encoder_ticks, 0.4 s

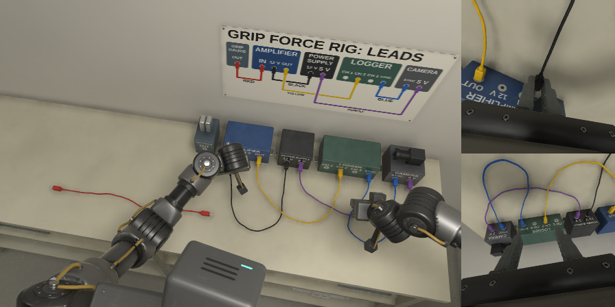R joints 78 60 -95 124 -60 -39 138, 511 -332 210, 53 6 -85, -11 99 0, 55. L joints 36 -3 -30 67 -33 -87 82, 617 69 66, 29 11 -95, -34 94 0, 13. Torso joints 861. Base. Camera 57 -42 1235, 47 9 -88, 18 -98 -1
2939,2728,970,3463,1369,1604,3618,55,2455,2011,1703,2807,1670,1054,2976,13,861,0,0,2048

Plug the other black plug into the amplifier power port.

2939,2728,970,3463,1369,1605,3618,55,2517,1989,1669,2690,1636,1169,2871,8,861,0,0,2048
